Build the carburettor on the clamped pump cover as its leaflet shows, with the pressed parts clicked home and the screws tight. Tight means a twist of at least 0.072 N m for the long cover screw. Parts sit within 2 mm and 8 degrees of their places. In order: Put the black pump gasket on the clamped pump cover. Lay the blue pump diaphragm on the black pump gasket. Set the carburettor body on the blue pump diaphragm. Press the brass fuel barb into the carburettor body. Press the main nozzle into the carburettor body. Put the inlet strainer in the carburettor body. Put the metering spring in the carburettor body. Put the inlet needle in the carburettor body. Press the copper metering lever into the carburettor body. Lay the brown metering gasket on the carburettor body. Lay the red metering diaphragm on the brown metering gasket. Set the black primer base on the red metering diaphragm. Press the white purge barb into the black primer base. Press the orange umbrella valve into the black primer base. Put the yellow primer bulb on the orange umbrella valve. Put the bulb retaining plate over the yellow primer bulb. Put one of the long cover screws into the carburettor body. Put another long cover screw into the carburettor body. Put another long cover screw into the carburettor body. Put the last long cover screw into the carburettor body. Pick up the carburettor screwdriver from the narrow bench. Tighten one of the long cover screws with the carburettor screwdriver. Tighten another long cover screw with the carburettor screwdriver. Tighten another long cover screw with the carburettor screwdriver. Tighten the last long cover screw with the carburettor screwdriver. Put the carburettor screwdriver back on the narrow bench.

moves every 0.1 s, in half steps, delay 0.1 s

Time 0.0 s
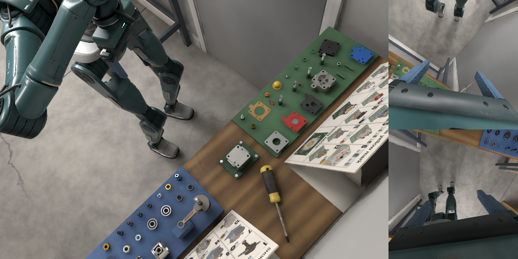C564 R435650371500600500464500407110e386627323 L478648455500600500535500594110e479618525

hold
B503498497
B511494489
B521487477
B531480465
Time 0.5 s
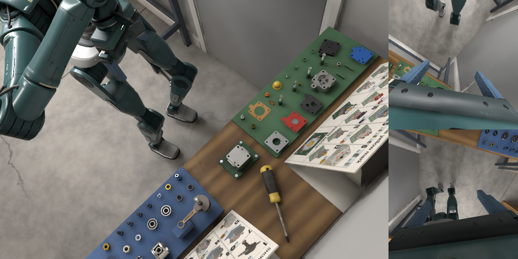C564 R435650368500600499463500407110e386627321 L480647451500600499537501593110e481618523

B540473455
B547468448
B552465442
B555463439
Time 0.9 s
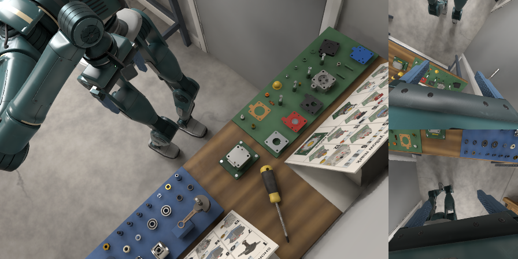C564 R434650339500600500448500414110e377627300 L491648413500600500551500586110e505618483

B555462438
B554463440
B549467444
B544471450
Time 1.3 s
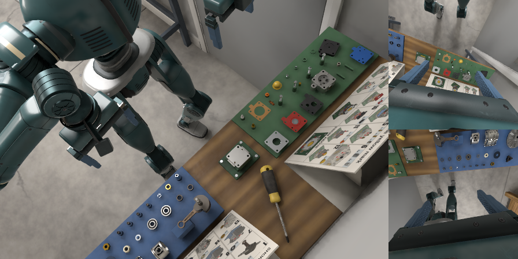C564 R427651307500600500434500425110e365627279 L497648370499600500566500575110e523618436

B537476459
B528482469
B518488480
hold
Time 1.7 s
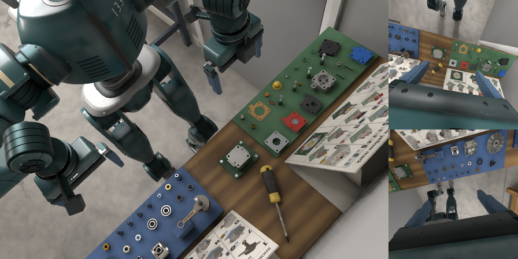C564 R421651290500600500427500431110e356627268 L497648346499600501573500569110e529618410

hold
hold
hold
hold
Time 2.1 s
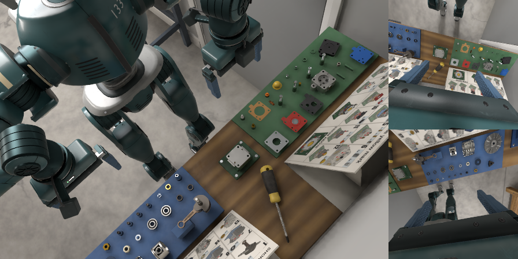C564 R421650290500600500427500432110e356627268 L497647347500600500573500569110e529618410

hold
hold
hold
L502504502500498500460
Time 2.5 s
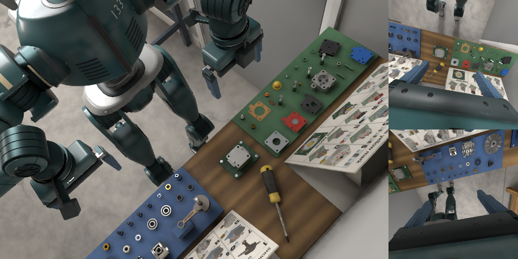C564 R421650290500600500427500432110e356627268 L497648346500600500573500569110e529618409

L508510503500494500460e502494516
L521526506500482500460e501486528
L533540510500470500500e503488540
L546560515500458500500e506506546
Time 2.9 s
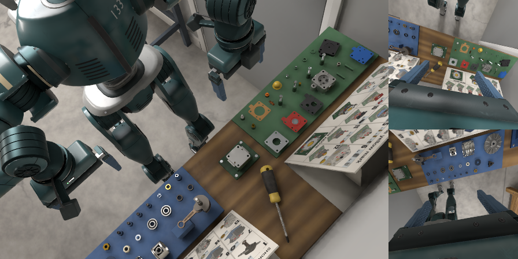C564 R421650290500600500427500432110e356627268 L501653347499600500564500577106e529616414

L557576519500448500460e508524545
L561586521500442500465
L563588521500440500500
L565592520500440500500
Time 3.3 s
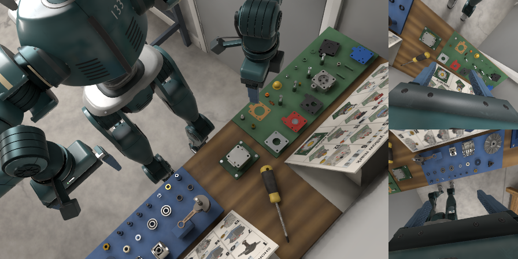C564 R421650290500600500427500432110e356627268 L513670351499600500529500596070e531623424

L565594520500440498500
L563592519500440498500
L562592517500440500500
L565588518500440500500
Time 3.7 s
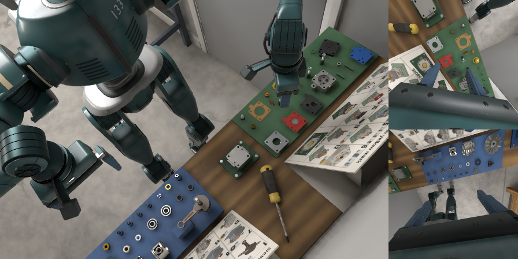C564 R421650290500600500427500432110e356627268 L526689355499600500484500599062e531631430

L567584520500440498500
L565582520500442498500
L559580519498444498500
L548570516498454498500
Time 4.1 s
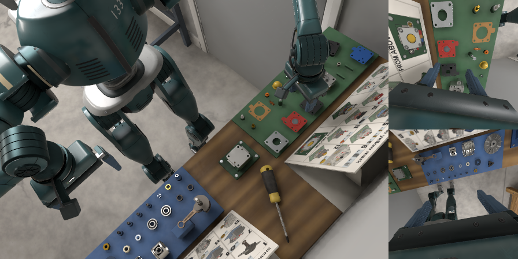C564 R421650290500600500427500432110e356627268 L538705359500600500449500586062e531636432

L536554514500466500500
L521534506500480500500
L510518501
L502504498500498498500
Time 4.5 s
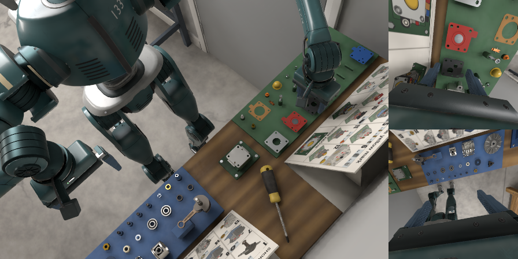C564 R421650290500600500427500432110e356627268 L545715361500600500431500573062e530640433

L500500500
L500500500500500500500
L500500500
hold
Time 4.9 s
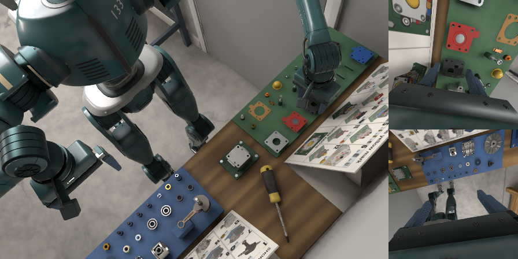C564 R421650290500600500427500432110e356627268 L545715361500600500431500573062e530641432

hold
L500500500
L500502500
L502506500
L502512502
L502512502
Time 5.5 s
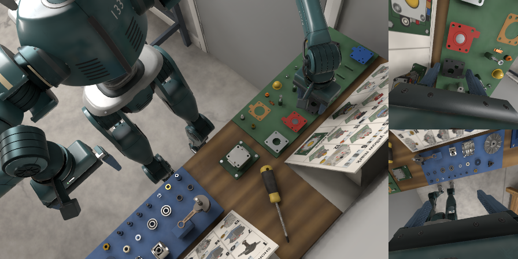C564 R421650290500600500427500432110e356627268 L545717361500600500431500573062e530641432

L502510500
hold
L500502500
hold
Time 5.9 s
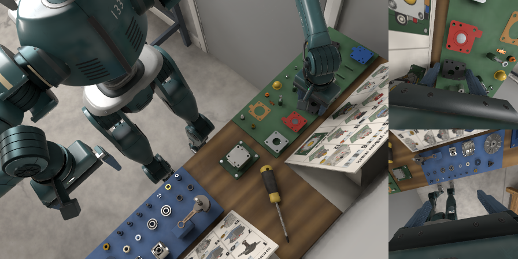C564 R421650290500600500427500432110e356627268 L545718361500600500431500573062e530642432

hold
hold
hold
L500500500500500500477
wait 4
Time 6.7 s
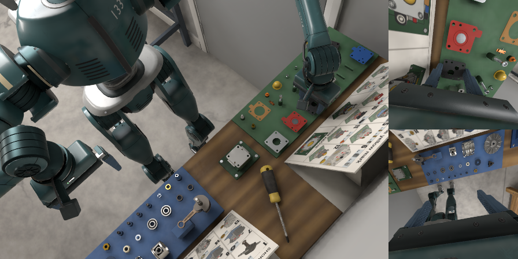C564 R421650290500600500427500432110e356627268 L545718361500600500431500573049e530642432

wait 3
L500496500
L496488499
L485478490
L469470480
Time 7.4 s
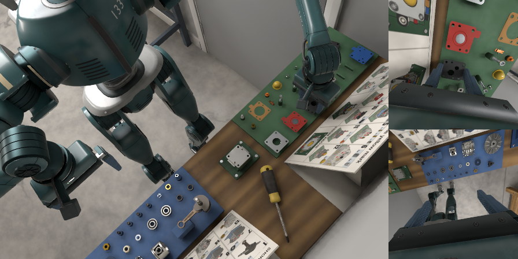C564 R421650290500600500427500432110e356627268 L545716361500600500431500573049e530641432

L445474464
L427482450
L416488442
L414488438
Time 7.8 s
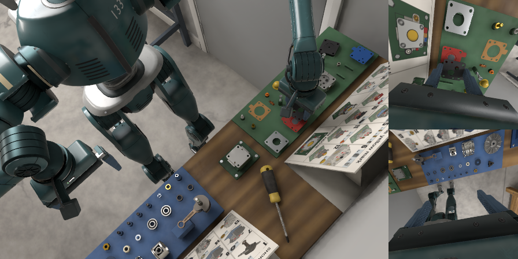C564 R421650290500600500427500432110e356627268 L530711351500600500431500573049e531641425

L413488434
L413488432e495496426
L409492435
L406494439
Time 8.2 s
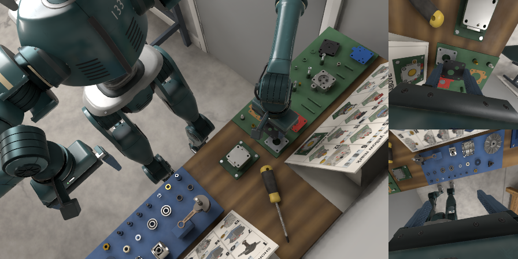C564 R421650290500600500427500432110e356627268 L515709339500600500431500573049e530641413

L408492441
L418490441
L434494452
L449502466
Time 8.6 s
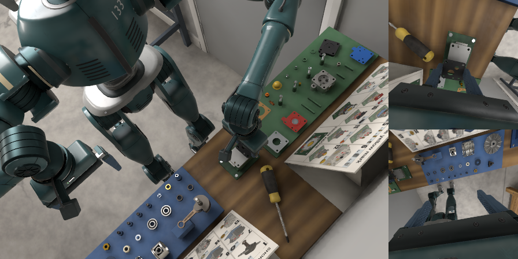C564 R421650290500600500427500432110e356627268 L495707326500600500431500573049e525642393

L470506482
L487506492
hold
hold
